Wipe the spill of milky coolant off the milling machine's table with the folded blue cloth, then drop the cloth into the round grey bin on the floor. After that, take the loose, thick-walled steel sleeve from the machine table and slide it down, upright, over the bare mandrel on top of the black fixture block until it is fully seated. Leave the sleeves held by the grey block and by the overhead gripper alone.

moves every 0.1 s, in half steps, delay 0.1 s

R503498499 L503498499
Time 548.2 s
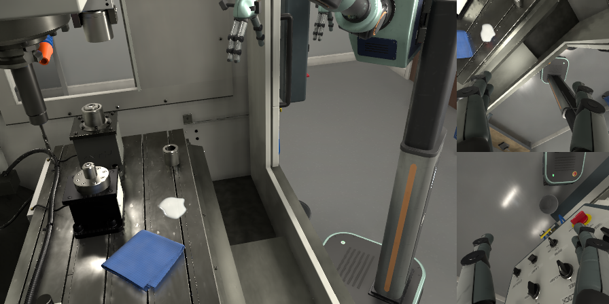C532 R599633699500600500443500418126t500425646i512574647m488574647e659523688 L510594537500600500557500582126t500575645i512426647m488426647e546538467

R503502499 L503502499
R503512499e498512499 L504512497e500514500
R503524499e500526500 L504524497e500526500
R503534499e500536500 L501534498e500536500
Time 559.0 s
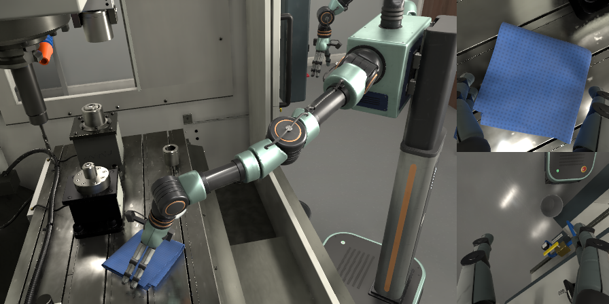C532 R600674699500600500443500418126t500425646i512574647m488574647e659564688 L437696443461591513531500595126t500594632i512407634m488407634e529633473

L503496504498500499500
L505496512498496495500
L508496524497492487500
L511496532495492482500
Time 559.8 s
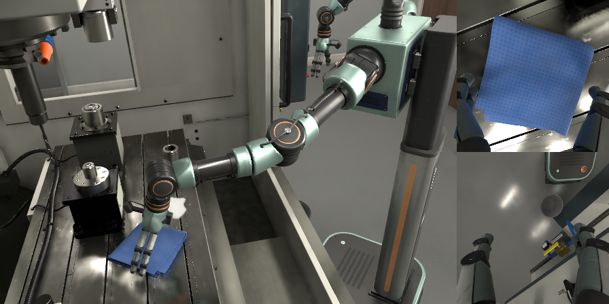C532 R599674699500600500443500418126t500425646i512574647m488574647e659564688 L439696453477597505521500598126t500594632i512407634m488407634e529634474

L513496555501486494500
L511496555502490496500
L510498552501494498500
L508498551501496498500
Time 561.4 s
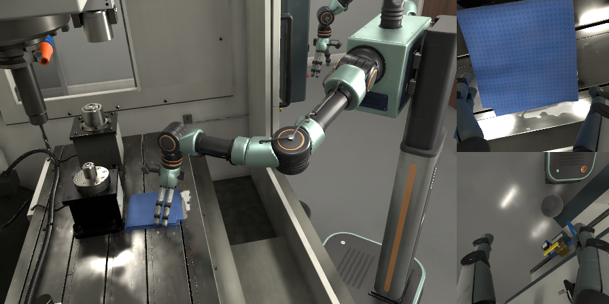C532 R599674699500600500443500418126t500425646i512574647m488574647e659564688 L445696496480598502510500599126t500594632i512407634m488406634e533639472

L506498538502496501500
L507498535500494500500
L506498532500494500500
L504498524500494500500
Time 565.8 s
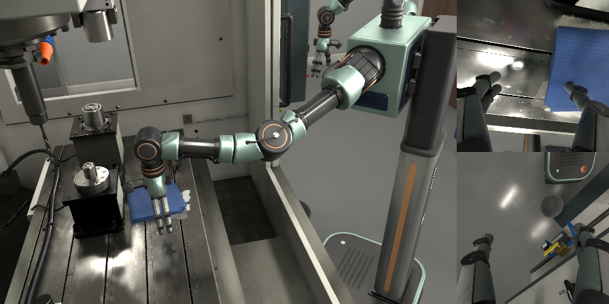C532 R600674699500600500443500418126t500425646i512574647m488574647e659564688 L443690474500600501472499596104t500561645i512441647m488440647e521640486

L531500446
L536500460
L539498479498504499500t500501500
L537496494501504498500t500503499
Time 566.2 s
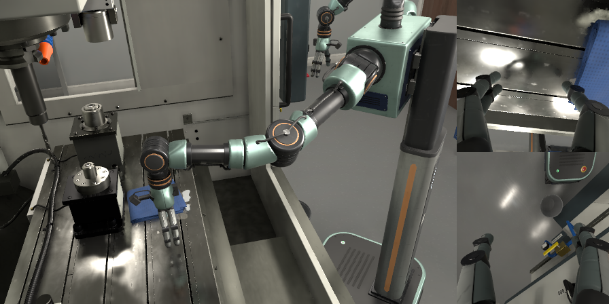C532 R599674699500600500443500417126t500425646i512574647m488574647e659564688 L450691464500600500472500596099t500557646i512441647m488441647e528636475

L530494502501504498500
L521496506
L513498506501502498500
hold
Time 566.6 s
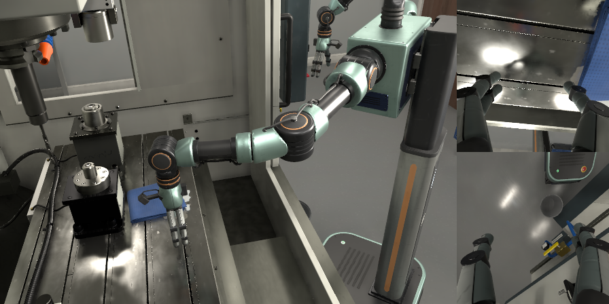C532 R600674699500600500443500418126t500425646i512574647m488574647e659564688 L455691464501600500475501597102t500560645i512441647m488441647e534626467

hold
hold
hold
hold
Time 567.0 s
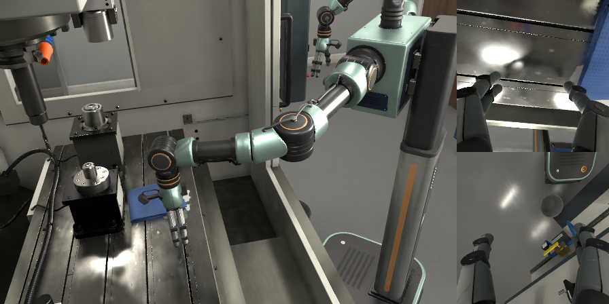C532 R599674699500600500443500418126t500425646i512574647m488574647e659564688 L455691464502600500475500597102t500560645i512441647m488441647e534626467

hold
hold
L495486511
L485478526
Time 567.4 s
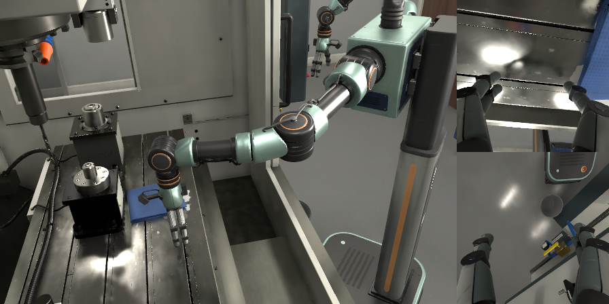C532 R599674699500600500443500418126t500425646i512574647m488574647e659564688 L455690464502600500475500597102t500560645i512441647m488441647e534626467

L473482549500498500500
L464492567499498502500
L460496581499498502500
L458498589499498502500
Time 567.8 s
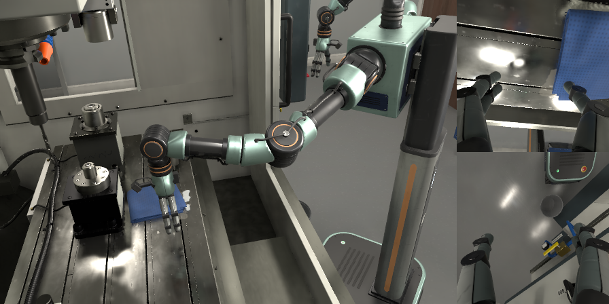C532 R599674699500600500443500418126t500425646i512574647m488574647e659564688 L448688476501600501474500597102t500560645i512441647m488441647e528637476

L456498590499496502500
L456498590
L464500576
L474504556
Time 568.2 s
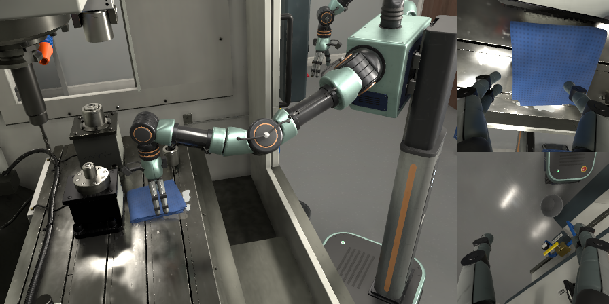C532 R599674699500600500443500418126t500425646i512574647m488574647e659564688 L438688496501600501472499596102t500560645i512441647m488441647e517642496

L487510531499498502500
L497516510
L503514499499500502500
L503512499
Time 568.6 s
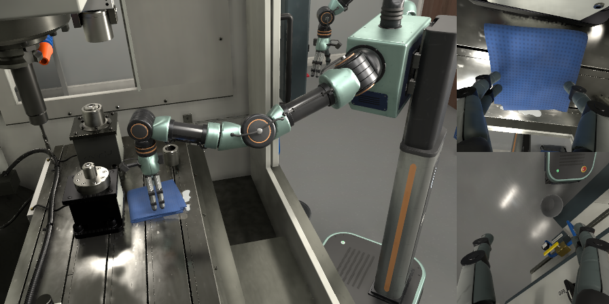C532 R600674699500600500443500418126t500425646i512574647m488574647e660564688 L435690502500600500471500596102t500560645i512441647m488441647e513642504

hold
hold
hold
L503496499500500504500t500501500i500499500m500499500
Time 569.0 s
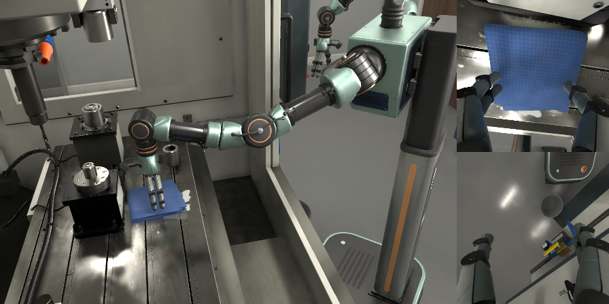C532 R600674699500600500443500418126t500425646i512574647m488574647e659564688 L435690502500600499471501596102t500560645i512441647m488441646e513642504

L503484499499498511500t500510500i500490500m500490500
L499482497496498518500t500519498i500482498m500481498
L497490496494498521500t500523494i500477493m500476493
L498500499495498520500t500522489i500475487m500475487
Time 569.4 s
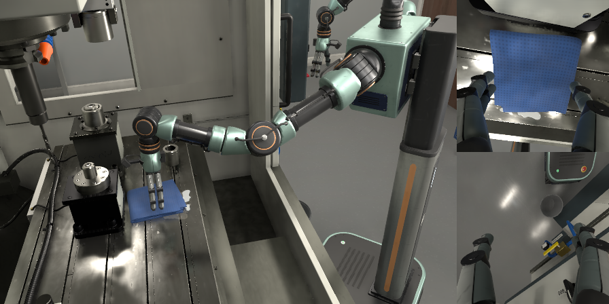C532 R599674699500600500443500418126t500425646i512574647m488574647e659564688 L434688501490599497470500596126t500574644i512427646m488426646e517646499

L497508501496498518500t500523484i500474484m500475484
L497520501t500518486
L498528499t500511490
L500528500
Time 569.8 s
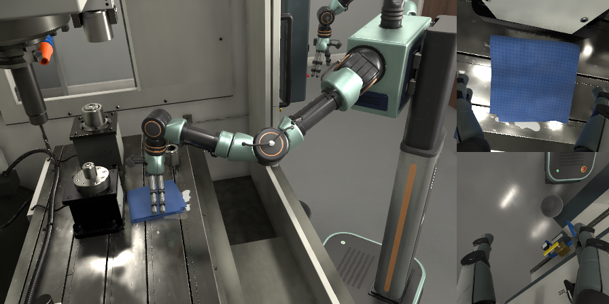C532 R600674699500600500443500418126t500425646i512574647m488574647e659564688 L433691501480598494469500595126t500600628i512400630m488399630e521649494

L503522499
hold
L504500500
hold
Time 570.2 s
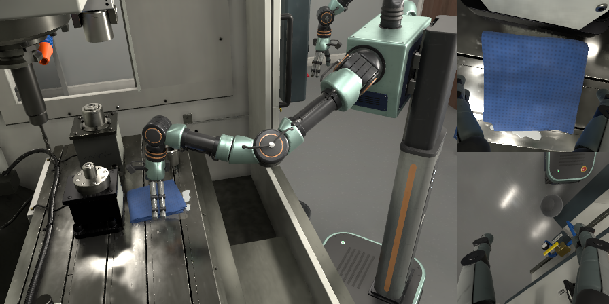C532 R599674699500600500443500418126t500425646i512574647m488574647e659564688 L432695501481598494469500595126t500602626i512398629m488398629e522651494

Lt500492508i500509506m500510506
Lt500497502i500501501m500501501
Lt500491506i500507505m500507505
Lt500494505i500504502m500505503
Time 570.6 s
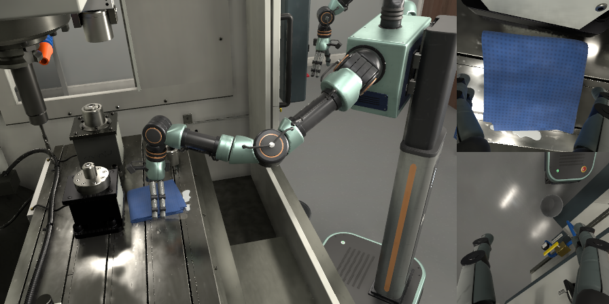C532 R599674699500600500443500418126t500425646i512574647m488574647e659564688 L432696501481598494469500595126t500597630i512402631m488402631e522651494

Lt500497503i500509505m500504502
Lt500498502i500503501m500503501
Lt500497503i500503502m500503502
Lt500499501i500502501m500501500
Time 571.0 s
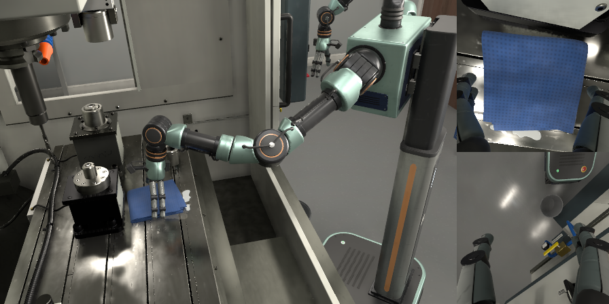C532 R599674699500600500443500418126t500425646i512574647m488574647e659564688 L432695501481598494469500595126t500592634i512409635m488408635e522651494

Lt500490506i500511506m500507504
Lt500499501i500502501m500502502
L503500499t500496503i500504503m500504503
L504506497t500502499i500497499m500504503
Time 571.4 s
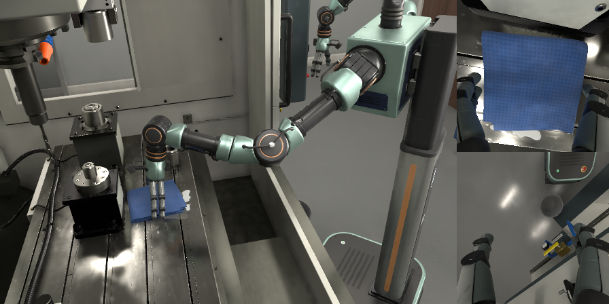C532 R600674699500600500443500418126t500425646i512574647m488574647e659564688 L432695501481598494469500595126t500588637i512414638m488411637e522651494

L505508494m500506504
L505506489t500494503i500503501m500504502
L507502486t500480510i500513506m500511505
L507498481t500468513i500522509m500518507
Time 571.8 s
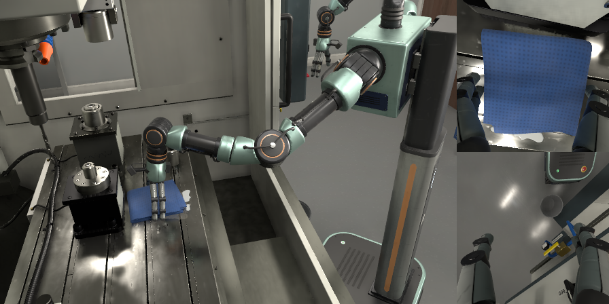C532 R600674699500600500443500418126t500425646i512574647m488574647e659564688 L433697500480598494469500595126t500590636i512414639m488414639e522651493

L509496478t500467511i500522508m500520508
L509498478t500469508i500522508m500525509
L509500478t500469506i500522506m500527508
L507502481t500474504i500518505m500524506
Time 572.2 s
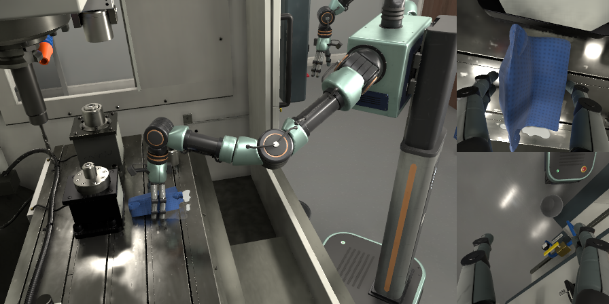C532 R600674699500600500443500418126t500425646i512574647m488574647e659564688 L434694496480598494469499595105t500559649i512439649m488433647e524649489

L506504483t500480501i500514503m500519504
L504506487t500484498i500511500m500517501
L504506491t500488496i500509498m500515499
Lt500489495i500512497m500516498
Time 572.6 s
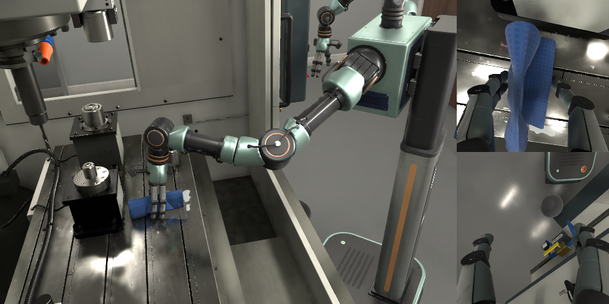C532 R600674699500600500443500418126t500425646i512574647m488574647e659564688 L435693493481598493469501595068t500537651i512455652m488450651e524648487

L501504498502500501500t500487494i500515496m500517497
Lt500474488i500527491m500530491
Lt500470486i500532489m500534489
L502500501m500528492
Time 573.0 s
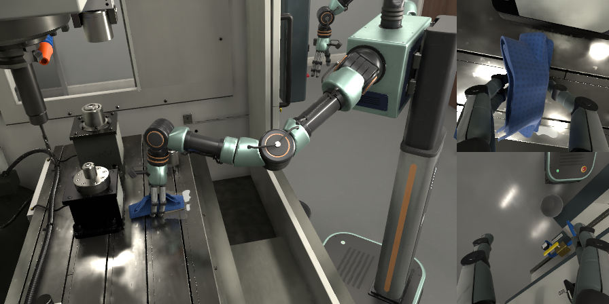C532 R600674699500600500443500418126t500425646i512574647m488574647e659564688 L435694493481598493469501595047t500529645i512465648m488466647e525648487

Lt500470488i500527492m500524494
hold
hold
L500498500
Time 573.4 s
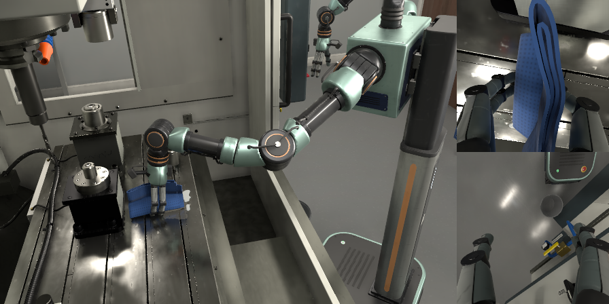C532 R600674699500600500443500418126t500425646i512574647m488574647e659564688 L435694493481598494469500595046t500529645i512466647m488466647e525648486

hold
hold
hold
L503490499
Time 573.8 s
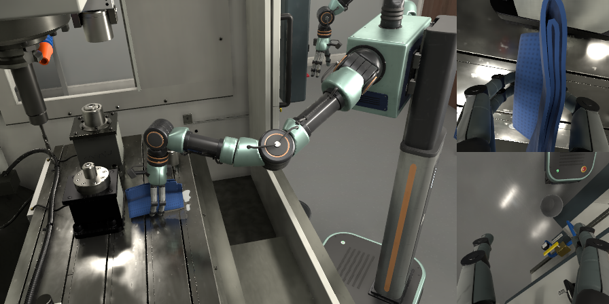C532 R600674699500600500443500418126t500425646i512574647m488574647e659564688 L435694493481598494469500595046t500529645i512466647m488466647e525648487

L504478500
L510466498500500500500
L521462493502502496500
L541474485502504492500
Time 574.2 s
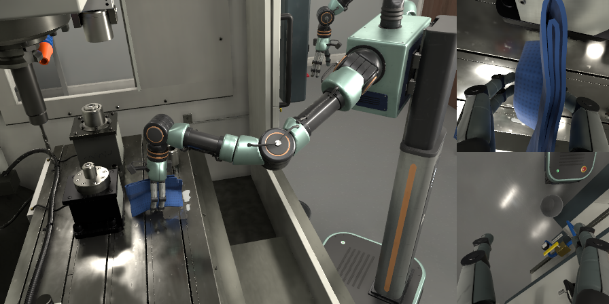C532 R599674699500600500443500418126t500425646i512574647m488574647e659564688 L436689493481598494469500595046t500529645i512466647m488466647e525646485

L560486478504506488500
L564500478504508487500
L556508481504506488500
L537518489504504493500
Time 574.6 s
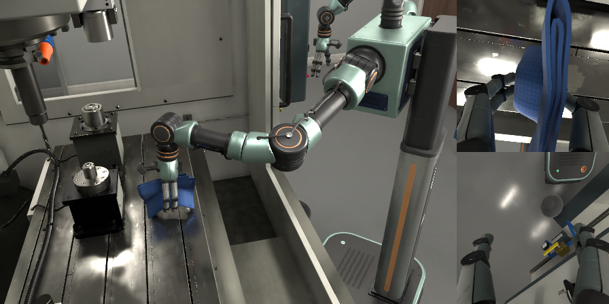C532 R600674699500600500443500418126t500425646i512574647m488574647e659564688 L448688489489599496474501597046t500529645i512466647m488466647e531638473

L518524495
L507522499
L502516501501500498500t500477492i500521495m500519496
L502508501t500492498i500507499m500506499
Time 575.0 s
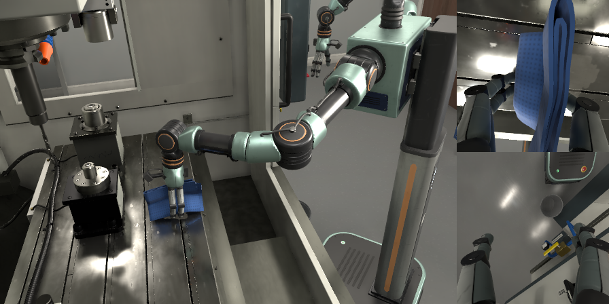C532 R599674699500600500443500418126t500425646i512574647m488574647e659564688 L451693488491600498475500597046t500529645i512466647m488466647e533633469

L503502504t500501500i500499500m500499500
L503498504t500502500i500498500m500498500
L502496505t500501500i500499500m500499500
L501498507t500501500i500499500m500499500
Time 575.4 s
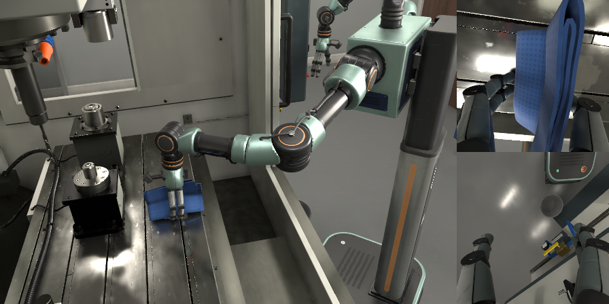C532 R600674699500600500443500418126t500425646i512574647m488574647e659564688 L451694489492600498475500597051t500532645i512464647m488464647e533636471

L502500510t500505500i500496500m500496500
L502502510t500517500i500487500m500487500
L500502509t500507501i500497500m500496500
L501502507t500510500i500492499m500490499
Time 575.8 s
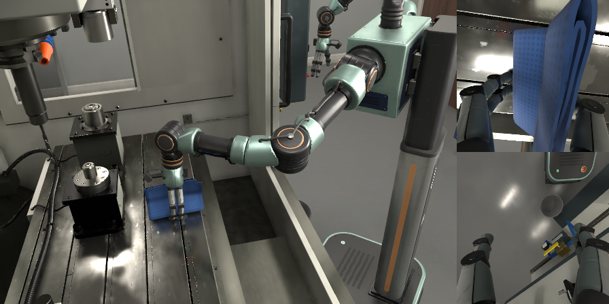C532 R599674699500600500443500418126t500425646i512574647m488574647e659564688 L450694491492600498475500597068t500542645i512456647m488458647e532639472

L501504507i500496499
L502504505t500513500i500487500m500483500
L501504503t500516500i500481500m500474499
L502504501t500524500i500477500m500466496
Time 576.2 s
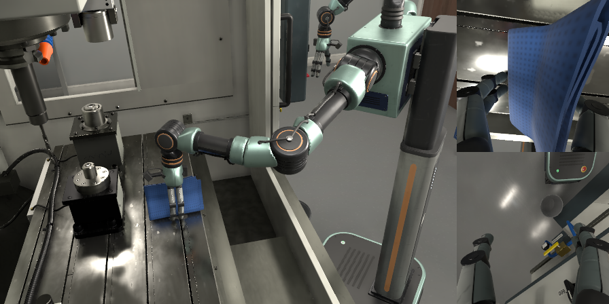C532 R600674699500600500443500418126t500425646i512574647m488574647e659564688 L450695492492600497475501597088t500552646i512448647m488447647e532641474

Lt500525497i500477495m500463487
Lt500529489i500474489m500472485
Lt500530480i500471484m500480486
Lt500524480i500476485m500488491
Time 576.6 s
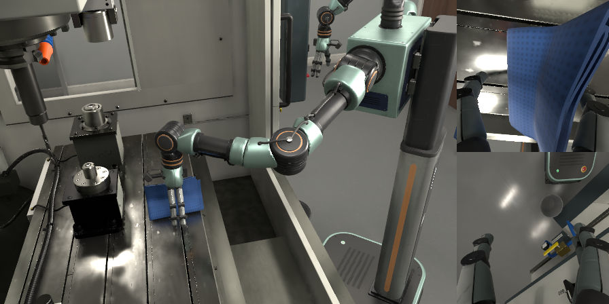C532 R599674699500600500443500418126t500425646i512574647m488574647e659564688 L450696492492600498475500597126t500584640i512417641m488406635e532641474

Lt500514487m500494495
Lt500505496
hold
L503498504m500499499
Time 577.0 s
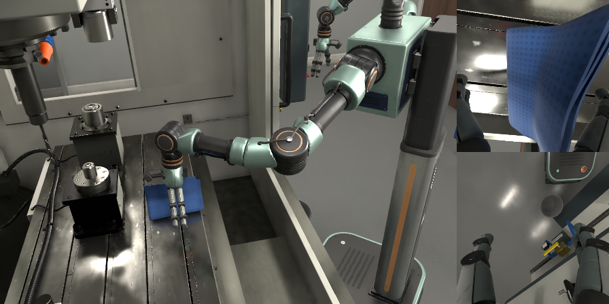C532 R600674699500600500443500418126t500425646i512574647m488574647e659564688 L450696492492600498475500597126t500601626i512400630m488399629e532641474

L502498510499500502500
L499498520
L496496527500502504500
L496496531500502504500
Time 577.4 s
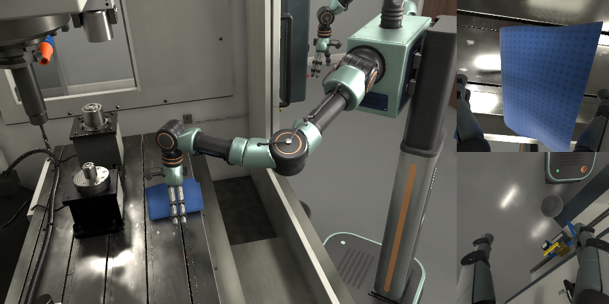C532 R600674699500600500443500418126t500425646i512574647m488574647e659564688 L449696495491600498475500597126t500602625i512400630m488399629e531643475

L497498530498500504500
L497498530498500504500
L497498528500502504500
L498498521
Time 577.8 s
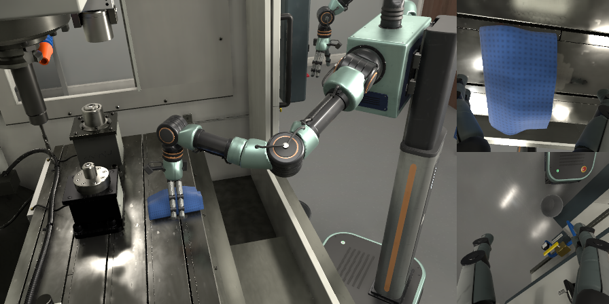C532 R599674699500600500443500418126t500425646i512574647m488574647e659564688 L448696502488599497476500597126t500602625i512400630m488399629e530647479

L500498513499500502500
hold
hold
hold
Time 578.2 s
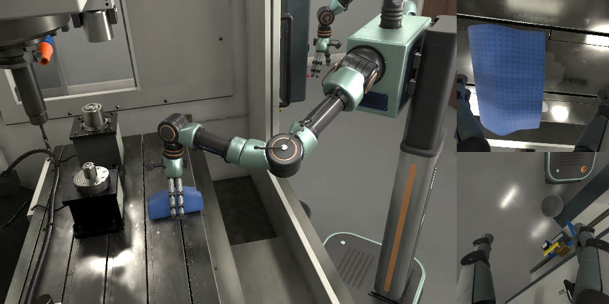C532 R600674699500600500443500418126t500425646i512574647m488574647e659564688 L447696505487599497476500597126t500602625i512400630m488399629e530649481

L504496493t500495505i500505503m500506504
L505494485502500496500t500490508i500510506m500510506
L510492476501498494500t500488510i500513508m500513508
L511490470502498492500t500487510i500512508m500512508
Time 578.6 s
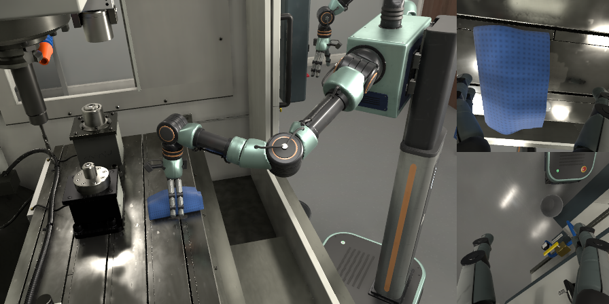C532 R600674699500600500443500418126t500425646i512574647m488574647e659564688 L448695502489599497476500597126t500596631i512407634m488406634e530648480

L510490467502498492500t500489508i500512508m500511507
L510494467503498495500t500488508i500512508m500512508
L510496467502500496500t500489507i500512506m500512507
L510496467t500490505i500511504m500511505
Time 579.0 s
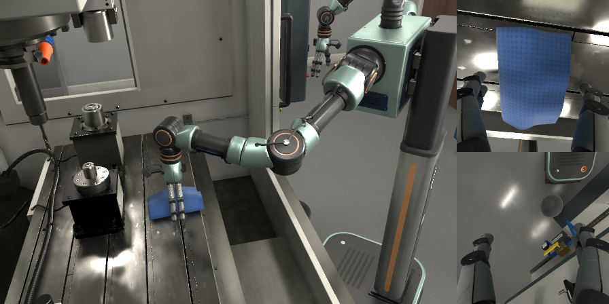C532 R599674699500600500443500418126t500425646i512574647m488574647e659564688 L449694495493600498475500597126t500582642i512421644m488420643e530644477

L507496468501500498500t500492503i500504502m500505503
L509498469t500499501i500503501m500504501
L509498469t500502499i500504501m500504501
L507498468499500497500t500492503i500514503m500513503
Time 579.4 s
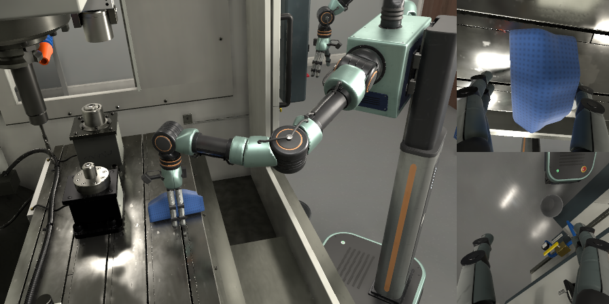C532 R599674699500600500443500418126t500425646i512574647m488574647e659564688 L451694488495600499475500597126t500575646i512428647m488428647e531640473

L509496469t500476506i500522504m500522504
L508496470t500471506i500522503m500523503
L507496477500500500500t500505497i500490497m500491497
L505498485t500516494i500482496m500482496
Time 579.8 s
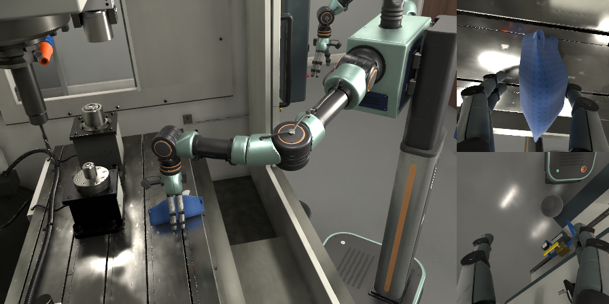C532 R599674699500600500443500418126t500425646i512574647m488574647e659564688 L452694482496600499475500597086t500553651i512450650m488450651e533635470

L504500491t500518494
Lt500507498
hold
hold
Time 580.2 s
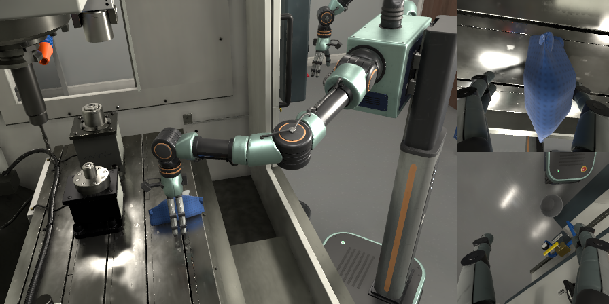C532 R599674699500600500443500418126t500425646i512574647m488574647e659564688 L452694480496600499475500597124t500572645i512431647m488430647e533634470

hold
hold
L504492506501500498500
L503488513t500499500
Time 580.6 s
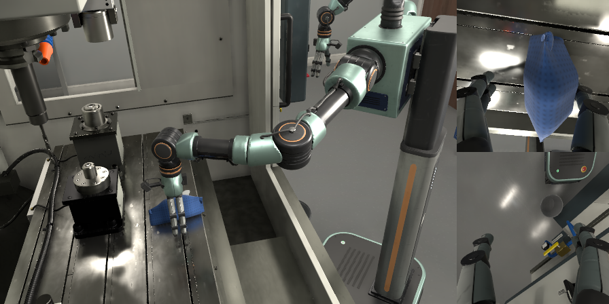C532 R600674699500600500443500418126t500425646i512574647m488574647e659564688 L452694480497600499475500597125t500572646i512430646m488430647e533634470

L503482521502498496500
L503476526
L505478522500498496500
L504486515
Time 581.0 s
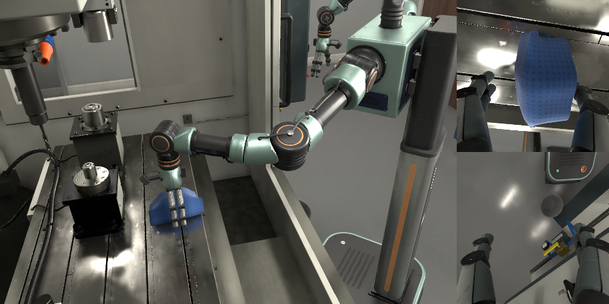C532 R599674699500600500443500418126t500425646i512574647m488574647e659564688 L452690485499600500474500597124t500571646i512430646m488430647e531636472

L503492508
hold
hold
Lt500496500i500505500m500504500
